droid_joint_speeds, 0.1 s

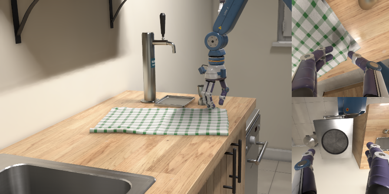R joints 164 1 84 -1 -80 -90, 533 -233 1225, 0 0 -100, 0 100 0, 126, tips 0 -75 146, 12 74 147, -12 74 147. L joints 151 5 122 -11 -28 68, 455 244 950, 0 1 -100, -48 -88 -1, 36, tips 0 27 146, 12 -26 147, -12 -26 146. Torso joints 729. Camera 76 1709 1340, 40 -88 -23, -91 -41 -4

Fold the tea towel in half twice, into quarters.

[0.00, 0.00, 0.00, 0.00, 0.00, 0.00, 0.00, 0.000, 0.000, 0.000, 0.000, 0.000, 0.000, 0.000, 0.000, 0.000, -0.10, -0.12, -0.02, 0.19, 0.07, -0.17, 0.71, 0.000, 0.000, 0.000, 0.000, 0.000, 0.000, 0.000, 0.000, 0.000, 0.000]
